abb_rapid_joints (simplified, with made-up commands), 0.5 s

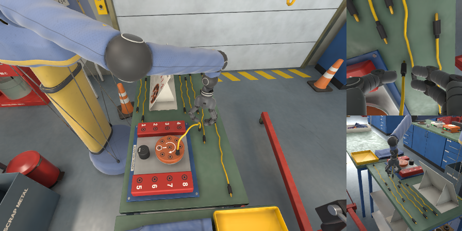R joints 80 22 -106 75 -80 -11 152, 835 -179 76, -3 -21 -98, 99 -12 0, 27, tips 0 -25 159, 15 24 160, -15 25 160. Torso joints 937. Base. Camera 794 -787 808, -13 65 -75, 98 18 -1
MoveAbsJ [79.9,22.1,-105.7,75.0,-79.7,-10.5,151.9], v10, fine, tool0;
g_MoveTo 27.4;
Set_thumb [0.0,-25.5,159.0];
Set_index [15.2,24.2,160.3];
Set_middle [-15.2,24.6,160.5];
Set_torso [936.5];
Set_base [0.0,0.0,0.0];

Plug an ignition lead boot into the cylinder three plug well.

MoveAbsJ [80.9,20.6,-109.8,73.5,-77.8,-8.3,154.3], v40, fine, tool0;
g_MoveTo 27.2;
Set_thumb [0.0,-25.8,159.0];
Set_index [15.2,24.1,160.3];
Set_middle [-15.2,23.9,160.3];
Set_base [0.1,0.1,0.0];
